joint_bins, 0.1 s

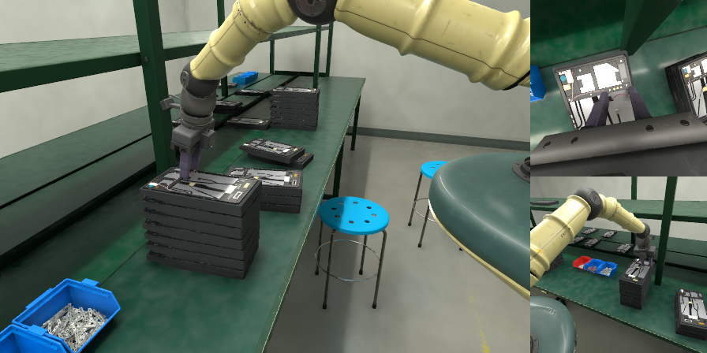R joints -50 64 -28 68 35 39 151, 616 397 960, 24 12 -96, 69 -72 9, 36. Torso joints 779. Camera -132 579 1286, 81 -41 -42, -45 -89 0

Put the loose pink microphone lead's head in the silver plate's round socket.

128 128 128 127 128 128 128 77 128
